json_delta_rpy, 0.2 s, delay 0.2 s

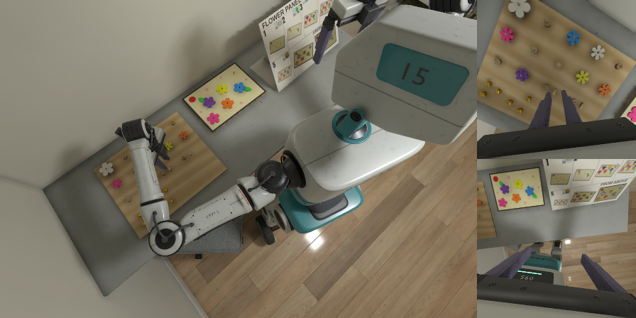R 290 -93 373, 0 0 -100, 0 -100 0, 128. L 323 525 71, 0 0 -100, 79 -61 1, 26. Base. Camera -86 390 930, 33 -13 -94, -43 -90 -2

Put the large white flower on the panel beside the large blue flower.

{"left": {"position": {"x": -2.6, "y": 5.0, "z": -5.2}, "rotation": {"roll": -0.4, "pitch": 0.3, "yaw": 0.3}}}
